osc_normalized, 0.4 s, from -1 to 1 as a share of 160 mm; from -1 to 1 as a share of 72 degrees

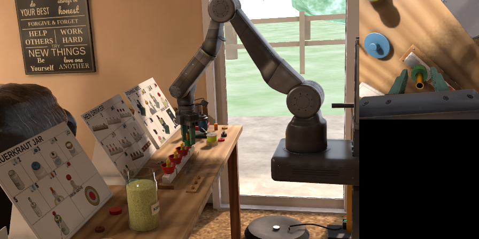R 541 -102 876, 0 0 -100, -79 62 0, 48. Base. Camera -65 1664 1409, 33 -92 -23, -94 -32 -7

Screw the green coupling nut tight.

[0.002, 0.002, -0.003, 0.000, 0.000, 0.651, 0.12, 0.000, 0.000, 0.000]
